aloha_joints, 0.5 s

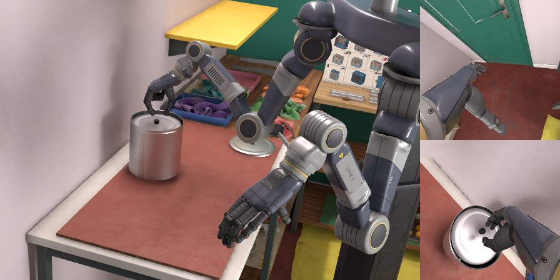R joints 28 29 26 96 7 -91 -33, 434 -508 221, -1 -1 -100, 94 -34 -1, 26, tips 15 26 124, 23 67 125, 6 67 125, -10 40 66, -22 39 59. L joints 34 27 -17 118 12 -107 2, 456 301 301, 0 0 -100, -98 -19 0, 96, tips 15 29 113, 21 -123 113, 4 -123 114, -13 -124 111, -29 -119 91. Torso joints 729. Base. Camera 896 1106 910, -34 -84 -42, -94 33 9
[0.586, 0.473, -0.294, 2.068, 0.202, -1.864, 0.036, 1.00, 0.015, 0.029, 0.113, 0.021, -0.123, 0.113, 0.004, -0.123, 0.114, -0.013, -0.124, 0.111, -0.029, -0.119, 0.091, 0.493, 0.506, 0.462, 1.668, 0.128, -1.582, -0.582, 0.27, 0.015, 0.026, 0.124, 0.023, 0.067, 0.125, 0.006, 0.067, 0.125, -0.010, 0.040, 0.066, -0.022, 0.039, 0.059, 0.729, 0.000, 0.000, 0.000]

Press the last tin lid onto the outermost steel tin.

[0.587, 0.473, -0.294, 2.068, 0.202, -1.863, 0.036, 1.00, 0.014, 0.030, 0.113, 0.021, -0.123, 0.113, 0.004, -0.123, 0.114, -0.012, -0.123, 0.111, -0.029, -0.120, 0.089, 0.579, 0.395, 0.551, 1.837, 0.156, -1.629, -0.563, 0.27, 0.015, 0.026, 0.124, 0.023, 0.067, 0.125, 0.006, 0.067, 0.125, -0.010, 0.040, 0.066, -0.021, 0.039, 0.059, 0.729, 0.000, 0.000, 0.000]
